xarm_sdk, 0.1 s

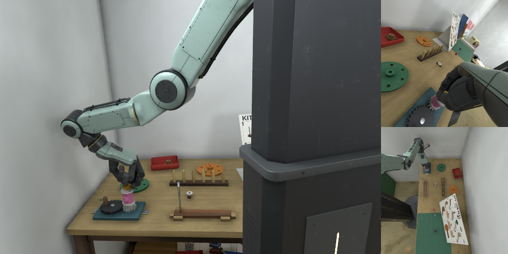R 387 337 869, 2 -1 -100, -12 -99 0, 2, tips 30 50 145, 29 66 148, 9 77 149, -14 52 67. Base. Camera -502 327 1321, 93 -23 -29, -26 -96 -5
arm.set_servo_cartesian([386.8, 336.5, 868.8, 179.8, -0.9, -7.0])
arm.set_gripper_position(17)
arm.move_thumb(30.5, 50.2, 144.6)
arm.move_index(29.4, 65.6, 147.5)
arm.move_middle(9.2, 77.5, 149.4)
arm.move_ring(-14.2, 51.5, 67.1)
base.move(0.0, 0.0, 0.0)

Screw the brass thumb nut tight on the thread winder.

arm.set_servo_cartesian([378.6, 338.6, 869.7, 179.8, -0.1, -7.7])
arm.set_gripper_position(0)
arm.move_thumb(22.5, 63.2, 139.6)
arm.move_index(28.4, 59.5, 145.0)
arm.move_middle(7.2, 62.5, 144.4)
arm.move_ring(-14.2, 51.6, 67.0)
